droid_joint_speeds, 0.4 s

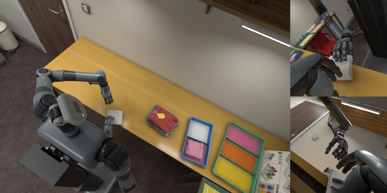R joints -13 27 -59 84 -136 -53 147, 321 43 822, 79 37 -49, 44 21 87, 76, tips 17 0 124, 28 92 125, 6 93 125, -17 93 121. L joints 44 64 -58 111 107 -70 -77, 435 145 918, 0 0 -100, 53 85 0, 44, tips 17 -17 123, 26 -77 125, 6 -77 124, -15 -77 121. Torso joints 739. Base. Camera -33 -331 2115, 48 16 -86, 49 -86 11

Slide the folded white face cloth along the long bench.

[0.01, 0.06, 0.01, 0.03, 0.02, -0.01, 0.03, 0.21, 0.000, 0.000, 0.000, 0.000, 0.000, 0.000, 0.000, 0.000, 0.000, 0.000, 0.000, 0.000, 0.00, 0.00, 0.00, 0.00, 0.00, 0.00, 0.00, 0.54, 0.000, 0.000, 0.000, 0.000, 0.000, 0.000, 0.000, 0.000, 0.000, 0.000, 0.000, 0.000, 0.000, 0.000, 0.000, 0.000]
